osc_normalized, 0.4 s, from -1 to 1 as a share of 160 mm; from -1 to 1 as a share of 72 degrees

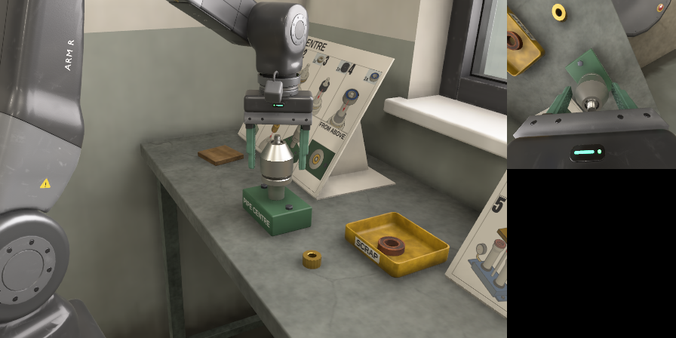R 516 80 111, 0 0 -100, -78 63 0, 76. Base. Camera 28 -523 425, 54 74 -39, 81 -59 0

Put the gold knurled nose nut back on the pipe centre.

[-0.006, -0.041, 0.257, 0.000, 0.000, 0.000, -0.37, 0.000, 0.000, 0.000]
